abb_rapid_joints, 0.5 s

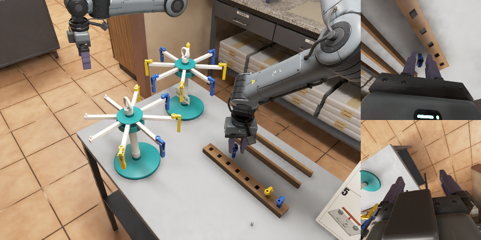R joints 29 -2 -4 74 -1 -98 5, 608 -210 1024, 9 0 -100, 0 -100 0, 94. L joints 60 61 -124 114 -36 -35 14, 222 307 872, 0 0 -100, 89 -45 0, 28. Torso joints 698. Base. Camera 643 820 1594, -28 -68 -68, -92 39 0
T_ROB_R: MoveAbsJ [28.8,-1.5,-3.6,74.5,-0.7,-97.9,4.6], vmax, fine, tool0;
T_ROB_R: g_MoveTo 94.0;
T_ROB_L: MoveAbsJ [60.0,60.6,-123.8,114.4,-35.7,-34.8,13.6], vmax, fine, tool0;
T_ROB_L: g_MoveTo 27.7;
Set_torso [697.9];
Set_base [0.0,0.0,0.0];

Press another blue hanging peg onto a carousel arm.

T_ROB_L: g_MoveTo 0.0;
